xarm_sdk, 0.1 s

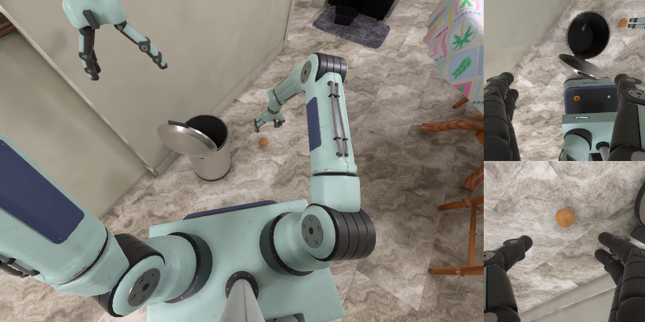R 706 -285 235, 17 0 -99, 0 100 0, 104, tips 0 -63 178, 15 64 179, -15 63 179. L 566 216 802, 0 0 -100, 0 -100 0, 152, tips 0 92 177, 15 -91 178, -15 -91 178. Camera 33 -11 1167, 45 -8 -89, -17 -98 0
right.set_servo_cartesian([705.6, -284.8, 234.8, 179.9, 9.7, 179.8])
right.set_gripper_position(581)
right.move_thumb(0.0, -63.2, 177.7)
right.move_index(15.2, 63.5, 178.9)
right.move_middle(-15.2, 63.4, 178.9)
left.set_servo_cartesian([565.8, 216.3, 801.5, -180.0, 0.0, 0.0])
left.set_gripper_position(850)
left.move_thumb(0.0, 92.1, 176.5)
left.move_index(15.2, -90.6, 178.0)
left.move_middle(-15.2, -90.6, 178.0)

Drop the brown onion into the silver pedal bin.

right.set_servo_cartesian([707.9, -284.2, 185.7, 180.0, 10.7, 180.4])
right.set_gripper_position(590)
right.move_thumb(0.0, -63.2, 176.7)
right.move_index(15.2, 62.5, 178.9)
right.move_middle(-15.2, 62.4, 178.9)
left.set_servo_cartesian([565.7, 216.3, 801.8, -180.0, 0.0, 0.0])
